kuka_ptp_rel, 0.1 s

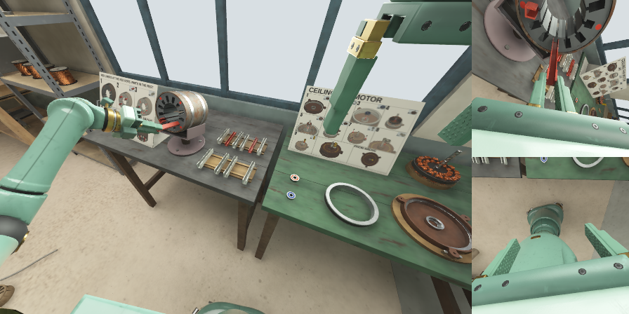R joints 137 35 -80 111 -97 135 -145, 324 -128 437, 0 0 -100, 0 -100 0, 110. L joints 34 53 -4 98 103 -81 53, 579 371 204, 64 -48 -60, 7 -74 67, 15. Torso joints 311. Base. Camera 157 13 530, 70 12 -70, 16 -99 0

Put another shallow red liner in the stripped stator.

L: PTP_REL {A1 0.71, A2 -0.43, A3 -0.53, A4 -0.69, A5 -0.27, A6 -0.07, A7 -0.23}
L: GRIP(0.4)
